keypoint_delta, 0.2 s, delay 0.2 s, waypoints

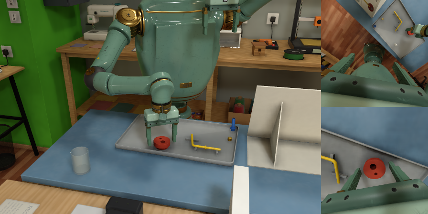R -2 569 932, 0 100 0, -96 0 -27, 80. L 219 227 1151, 0 100 0, -96 0 -27, 110. Base. Camera 1421, -1 43 90, 100 1 0

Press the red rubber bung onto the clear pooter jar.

R500500500461500489538499511 L500500500 B500500500
